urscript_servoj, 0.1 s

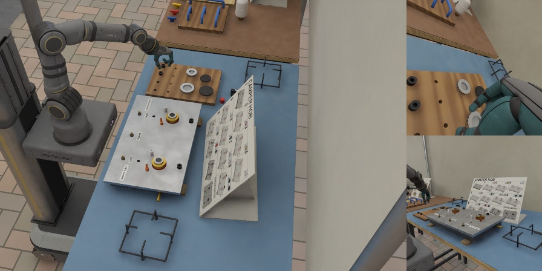R joints 8 -6 51 117 -4 30 13, 361 297 98, 1 -1 -100, 82 57 0, 17, tips 13 19 104, 13 60 106, 6 37 63. Torso joints 461. Base. Camera 713 -1008 1229, -9 65 -76, 98 17 3
servoj([0.1401, -0.1050, 0.8971, 2.0457, -0.0623, 0.5233, 0.2197])
rq_move(203)
set_thumb([0.013, 0.019, 0.104])
set_index([0.013, 0.060, 0.106])
set_middle([0.006, 0.037, 0.063])
set_torso([0.461])
set_base([0.000, 0.000, 0.0000])

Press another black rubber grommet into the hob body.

servoj([0.0964, 0.0537, 1.0294, 2.0366, -0.4166, 0.4776, 0.5504])
rq_move(198)
set_thumb([0.013, 0.018, 0.104])
